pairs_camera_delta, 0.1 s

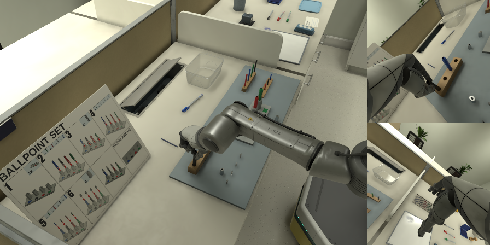R 474 -623 1309, 0 73 69, -89 -32 33, 104, tips 9 -10 133, 25 112 135, 7 113 135, -11 113 131. L 35 98 1009, -4 69 73, 54 63 -56, 1, tips 16 -36 134, 17 -60 135, 7 -47 78, -11 -44 70. Base. Camera 865, 1 -73 -69

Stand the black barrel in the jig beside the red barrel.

R: position x=+0 y=+0 z=+0 | L: position x=+0 y=-21 z=-19 grip=-1 thumb thumb_x=+2 thumb_y=-17 thumb_z=-5 index index_x=+3 index_y=+15 index_z=-6 middle middle_x=+0 middle_y=+0 middle_z=-3 ring ring_x=+0 ring_y=+0 ring_z=-3 | base forward=+0 left=+0 turn_left=+0.0
